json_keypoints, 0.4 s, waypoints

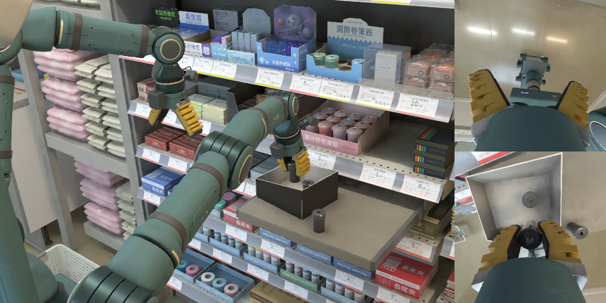R 781 -26 123, 24 -3 -97, -13 -99 0, 27. L 494 107 312, 0 0 -100, 0 -100 0, 87. Camera -276 -734 796, 67 60 -44, 64 -77 -7
{"right": {"points": [752.9, -22.4, 239.8, 784.5, -2.5, 123.3, 778.2, -49.2, 123.2]}, "left": {"points": [494.2, 106.9, 432.3, 494.2, 53.4, 312.3, 494.2, 160.4, 312.3]}}

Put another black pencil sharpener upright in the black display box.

{"right": {"points": [753.7, -22.3, 212.9, 785.9, -4.0, 96.6, 779.9, -48.1, 96.5]}, "left": {"points": [494.1, 106.7, 432.3, 494.1, 53.2, 312.3, 494.1, 160.2, 312.3]}}
